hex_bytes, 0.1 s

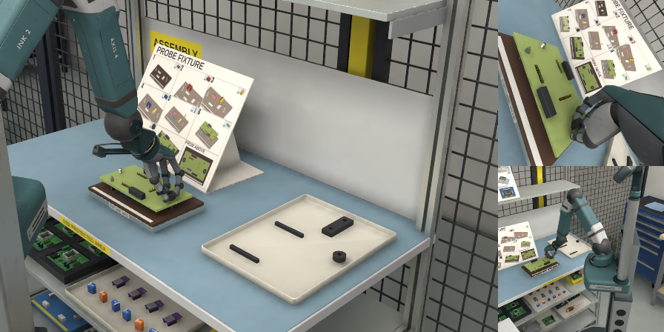R -175 694 1334, 19 98 -7, 37 0 93, 15, tips 11 29 124, 24 57 124, 0 61 125. Base. Camera 1608, 1 42 91, 100 -1 0

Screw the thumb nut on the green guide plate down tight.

80080080081C8728A5FFF800800800800800800800800800800800800
